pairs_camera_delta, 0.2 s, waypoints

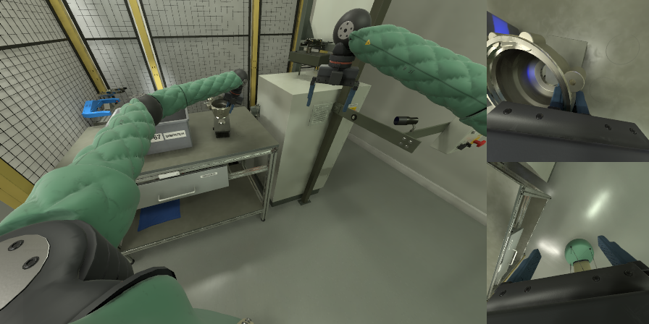R 298 -204 581, 0 77 64, 90 28 -34, 110. L -92 -318 1004, -35 58 74, 94 16 31, 14. Camera 558, 0 -76 -64

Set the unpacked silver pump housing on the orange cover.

R: position x=+0 y=+0 z=+0 | L: position x=-2 y=-14 z=-15 rotation rx=+0.0 ry=-1.0 rz=+1.3 grip=-13
